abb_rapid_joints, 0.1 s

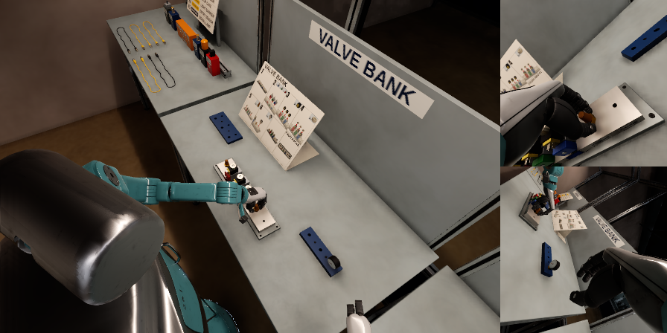R joints 7 28 8 111 71 -63 -60, 481 -260 172, 50 19 -85, 45 78 44, 30, tips 15 24 125, 24 69 125, 6 69 125. L joints 16 29 -33 110 3 -77 47, 460 210 48, 3 1 -100, -99 -15 -3, 17, tips 15 -28 125, 24 -60 126, 7 -59 126. Torso joints 409. Base. Camera 182 -229 977, 30 53 -79, 87 -49 0
T_ROB_R: MoveAbsJ [6.9,28.3,8.2,111.1,71.1,-62.9,-59.6], vmax, fine, tool0;
T_ROB_R: g_MoveTo 29.8;
T_ROB_R: Set_thumb [15.1,24.2,124.8];
T_ROB_R: Set_index [23.8,69.1,125.4];
T_ROB_R: Set_middle [6.4,69.1,125.3];
T_ROB_L: MoveAbsJ [16.0,28.5,-33.0,110.4,3.0,-76.8,47.5], vmax, fine, tool0;
T_ROB_L: g_MoveTo 16.5;
T_ROB_L: Set_thumb [14.8,-27.8,124.8];
T_ROB_L: Set_index [23.8,-59.7,126.2];
T_ROB_L: Set_middle [6.5,-59.0,125.5];
Set_torso [408.9];
Set_base [0.0,0.0,0.0];

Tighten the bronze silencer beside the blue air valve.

T_ROB_R: g_MoveTo 30.0;
T_ROB_R: Set_thumb [14.7,24.0,124.4];
T_ROB_R: Set_index [23.5,69.4,125.6];
T_ROB_L: MoveAbsJ [16.4,32.7,-33.6,110.6,10.2,-70.6,40.4], vmax, fine, tool0;
T_ROB_L: g_MoveTo 0.0;
T_ROB_L: Set_thumb [17.8,-53.8,115.8];
T_ROB_L: Set_index [21.8,-48.7,121.2];
T_ROB_L: Set_middle [5.5,-50.0,120.5];
